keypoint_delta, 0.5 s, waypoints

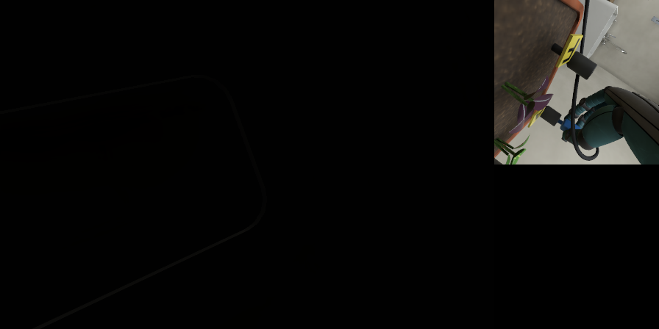R -448 564 622, -50 28 82, -85 0 -52, 7, tips 12 30 105, 22 49 106, 3 50 106. Base. Camera 1544, 0 63 78, 100 0 0

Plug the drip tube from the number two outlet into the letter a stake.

R502502502494500496506500504t504529486i495481491m501490496 B500500500
